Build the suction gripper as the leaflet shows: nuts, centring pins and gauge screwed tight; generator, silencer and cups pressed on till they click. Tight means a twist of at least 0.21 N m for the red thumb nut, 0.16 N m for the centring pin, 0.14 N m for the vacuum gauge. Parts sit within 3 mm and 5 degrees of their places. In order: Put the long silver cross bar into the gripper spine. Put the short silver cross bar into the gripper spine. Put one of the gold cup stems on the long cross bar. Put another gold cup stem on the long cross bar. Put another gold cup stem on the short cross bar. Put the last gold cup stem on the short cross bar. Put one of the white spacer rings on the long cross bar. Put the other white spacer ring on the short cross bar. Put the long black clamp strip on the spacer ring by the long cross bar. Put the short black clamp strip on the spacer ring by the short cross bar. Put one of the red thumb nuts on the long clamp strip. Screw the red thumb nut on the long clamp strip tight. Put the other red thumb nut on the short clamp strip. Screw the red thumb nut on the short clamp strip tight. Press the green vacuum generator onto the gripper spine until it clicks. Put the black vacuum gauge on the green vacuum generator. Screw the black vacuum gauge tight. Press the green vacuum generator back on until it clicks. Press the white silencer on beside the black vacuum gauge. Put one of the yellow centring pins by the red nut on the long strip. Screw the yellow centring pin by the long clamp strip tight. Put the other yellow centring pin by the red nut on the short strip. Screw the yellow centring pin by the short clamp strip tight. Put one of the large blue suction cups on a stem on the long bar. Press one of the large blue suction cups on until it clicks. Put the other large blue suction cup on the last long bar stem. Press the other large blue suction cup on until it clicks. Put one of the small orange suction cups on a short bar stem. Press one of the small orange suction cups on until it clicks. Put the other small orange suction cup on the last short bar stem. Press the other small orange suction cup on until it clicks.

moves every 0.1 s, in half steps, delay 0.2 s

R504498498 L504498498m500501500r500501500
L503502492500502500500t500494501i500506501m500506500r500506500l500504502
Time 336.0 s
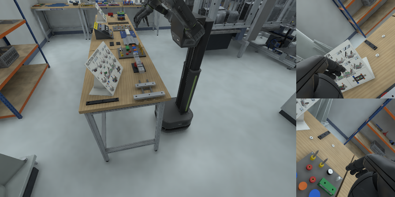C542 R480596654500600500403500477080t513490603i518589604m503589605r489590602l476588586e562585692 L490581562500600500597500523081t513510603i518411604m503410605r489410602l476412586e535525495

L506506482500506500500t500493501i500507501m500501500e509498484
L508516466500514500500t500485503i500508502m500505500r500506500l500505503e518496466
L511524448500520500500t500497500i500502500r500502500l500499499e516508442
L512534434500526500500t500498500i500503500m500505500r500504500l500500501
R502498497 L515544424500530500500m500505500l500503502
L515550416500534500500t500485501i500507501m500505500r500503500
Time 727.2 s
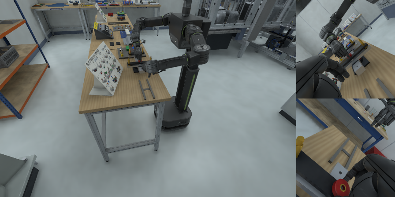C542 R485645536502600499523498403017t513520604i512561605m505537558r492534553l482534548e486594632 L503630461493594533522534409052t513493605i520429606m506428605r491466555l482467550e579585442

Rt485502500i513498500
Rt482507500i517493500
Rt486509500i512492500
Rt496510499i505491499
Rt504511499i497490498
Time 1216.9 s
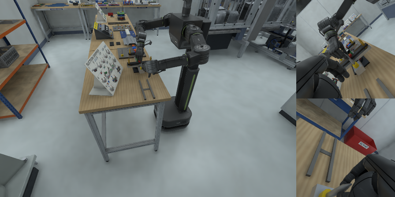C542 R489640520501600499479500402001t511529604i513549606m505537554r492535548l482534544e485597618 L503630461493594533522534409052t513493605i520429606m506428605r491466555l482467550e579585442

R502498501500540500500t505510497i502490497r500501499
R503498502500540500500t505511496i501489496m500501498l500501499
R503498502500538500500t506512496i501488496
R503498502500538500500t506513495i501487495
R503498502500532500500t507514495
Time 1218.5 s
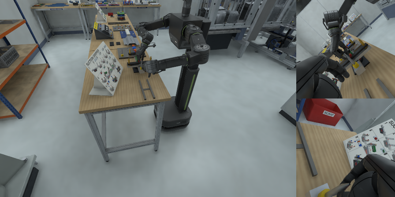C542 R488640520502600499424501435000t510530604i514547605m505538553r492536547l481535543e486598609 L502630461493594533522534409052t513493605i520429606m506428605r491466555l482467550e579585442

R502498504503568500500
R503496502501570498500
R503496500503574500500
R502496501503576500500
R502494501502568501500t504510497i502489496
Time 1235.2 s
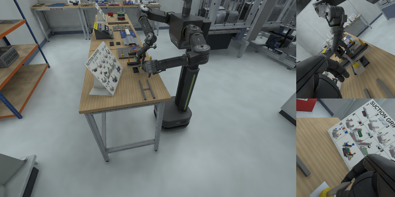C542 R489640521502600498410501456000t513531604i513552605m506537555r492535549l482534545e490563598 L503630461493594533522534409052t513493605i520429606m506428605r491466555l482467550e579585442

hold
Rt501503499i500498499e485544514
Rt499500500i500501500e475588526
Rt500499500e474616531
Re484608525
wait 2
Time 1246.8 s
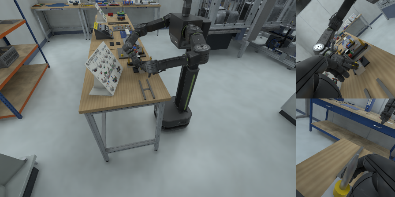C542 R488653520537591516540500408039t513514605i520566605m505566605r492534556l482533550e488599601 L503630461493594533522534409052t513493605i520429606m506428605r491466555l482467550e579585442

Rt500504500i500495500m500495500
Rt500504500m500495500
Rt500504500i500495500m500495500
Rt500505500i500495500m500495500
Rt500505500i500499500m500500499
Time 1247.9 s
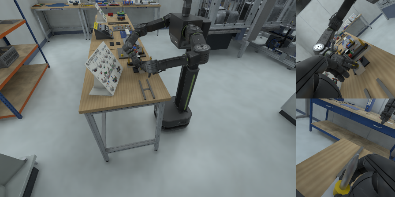C542 R488653520537591516540500408019t513524604i520556605m504556605r492534553l483533548e488599601 L503630461493594533522534409052t513493605i520429606m506428605r491466555l482467550e579585442

Rr500500498l500500498
hold
Rr500500498l500500498
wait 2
R502498504500504500500r500501498l500501498
R502498504500508500500
R502498504500512500500
R502498504500512500500
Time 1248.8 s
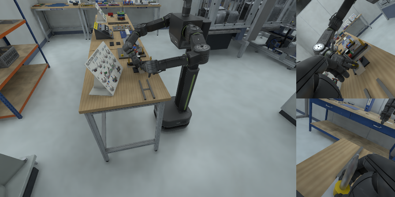C542 R488653520538591515538500407019t513524604i520555605m505556605r492534548l482534544e488599602 L503630461493594533522534409052t513493605i520429606m506428605r491466555l482467550e579585442

R502498504500512500500r499501499l500501500
R502500504500512500500
R500500503500512500500
R500500503500512500500
R500500503500512500500
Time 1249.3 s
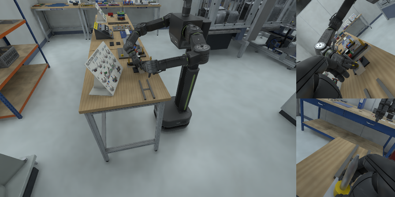C542 R488653520539591512529500404019t511524604i521555605m505556605r491535547l482535543e487599605 L503630461493594533522534409052t513493605i520429606m506428605r491466555l482467550e579585442

R500500503500512500500
R500500503500512500500
R500500503500512500500
hold
hold
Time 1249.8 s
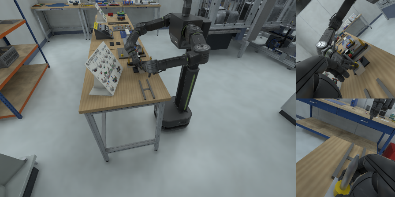C542 R488653520540591509521500402019t511524604i521555605m505556605r491535547l482535543e487599608 L503630461492594533522534409052t513493605i520429606m506428605r491466555l482467550e579585442

Rt507528488r500501499l500500499
hold
hold
R502500501500504500500
R500500503500506500500
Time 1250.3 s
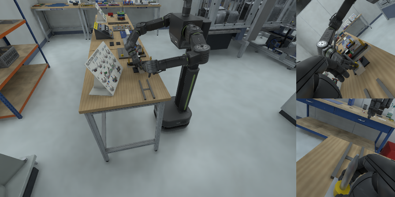C542 R488654520540591508520500402019t512524604i521555605m505556605r491536547l482535542e487599608 L503630461493594533522534409052t513493605i520429606m506428605r491466555l482467550e579585442

R500500503500508500500
R499500502500508500500
R499500502500508500500
R500500503500508500500
hold
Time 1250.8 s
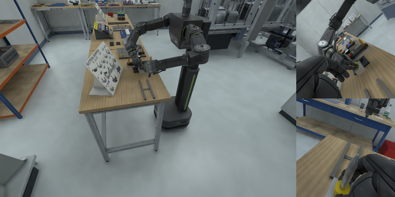C542 R488654520540591506515500401019t512524604i521555605m505556605r491536547l482535542e486598609 L503630461492594533522534409052t513493605i520429606m506428605r491466555l482467550e579585442

hold
hold
hold
Rt508528488i497484494
hold
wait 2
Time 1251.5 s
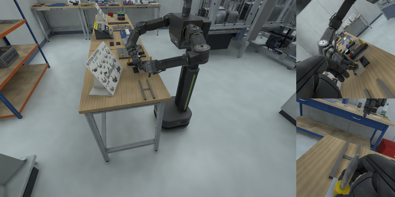C542 R488654520540591506513500401019t512524604i521555605m505556605r491536547l482535542e486598610 L503630461492594533522534409052t513493605i520429606m506428605r491466555l482467550e579585442

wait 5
R500500503500504500500
R500500503500508500500
R500500503500508500500
R500500503500510500500
R499498502500508500500
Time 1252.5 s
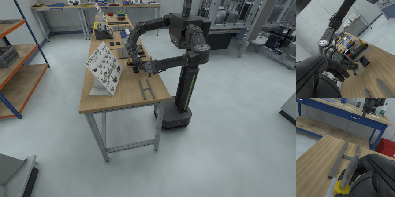C542 R488654520540591504511500401019t512524604i521555605m505556605r491536547l482535542e486598611 L503630461492594533522534409052t513493605i520429606m506428605r491466555l482467550e579585442

R498498503500508500500e498492503
Rt509528488i496484494
hold
hold
hold
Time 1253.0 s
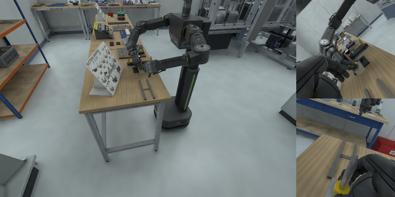C542 R488654520541591503507500400019t513524604i521555605m505556605r491536547l482535542e486597612 L503630461492594533522534409052t513493605i520429606m506428605r491466555l482467550e579585442

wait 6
R500498503500504500500
hold
hold
hold
R499498502500504500500
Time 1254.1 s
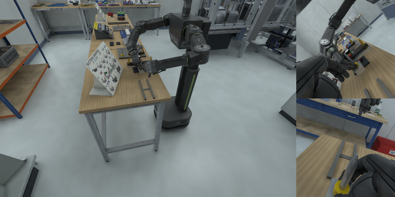C542 R488654520541591503506500400019t513524604i520555605m505556605r491536547l482535542e486597612 L503630461493594533522534409052t513493605i520429606m506428605r491466555l482467550e579585442

R500500503500506500500
R500500503500508500500
R500498503500508500500
R500498503500508500500
R500498503500508500500
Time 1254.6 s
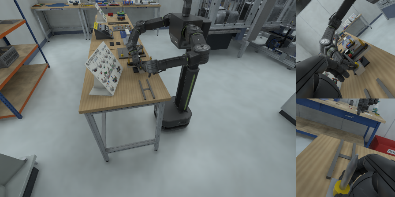C542 R488654520541591501503500400019t513524604i520555605m505556605r491536547l482535542e486596613 L503630461492594533522534409052t513493605i520429606m506428605r491466555l482467550e579585442

R500498503500508500500
hold
hold
hold
hold
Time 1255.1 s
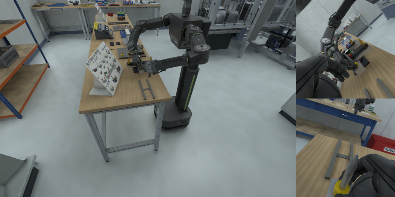C542 R488653520541591500499500400020t512524604i520556605m506556605r491536547l482535542e485596614 L503630461492594533522534409052t513493605i520429606m506428605r491466555l482467550e579585442

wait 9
Rt507525490i497485495m500487495
Rt503511497i499494498m500494498
Rt500499500i500501500m500501500
Ri500501500
Rt500499500i500502500m500502500
R500500503t501499500i500502500m500502500
Rt501496500i500504500m500504500
Rt501490500i500508500m500508500r500500501l500500502
Rt500492500i500506500m500506500r500498505l501498503
Rr500499504l501498505
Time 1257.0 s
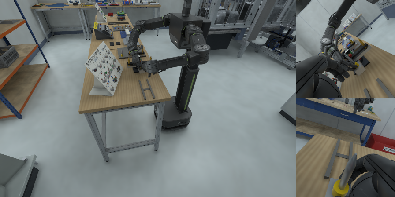C542 R488654520541591499498500400031t513518605i520562606m505562606r491536547l482535543e485596614 L503630461493594533522534409052t513493605i520429606m506428605r491466555l482467550e579585442

Rt500499500r500498506l500499503
Rl500500502
Rr500499504l500500501
Rr500500502l500500501
Rl500500501
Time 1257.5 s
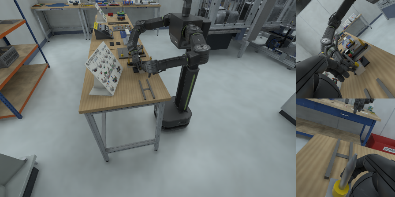C542 R488654520541591499498500400039t513513605i520565606m505565606r491534554l482533547e485596614 L503630461493594533522534409052t513493605i520429606m506428605r491466555l482467550e579585442

Rl500500501
Rl500500501
Rl500500501
Rl501500501
hold
Rl501500501
R498488503l500500501
R492474504
R482452504
R474434505
R465416504501502506500e494450498
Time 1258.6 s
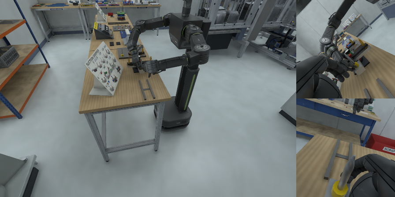C542 R487651520541591500498500400039t513513605i520565606m505565606r491534555l482533550e485594614 L503630461493594533522534409052t513493605i520429606m506428605r491466555l482467550e579585442

R460404503499506512500e493436500
R462408511501510518500
R468420526502512524500
R470434550503516530500
R473448570503520532500
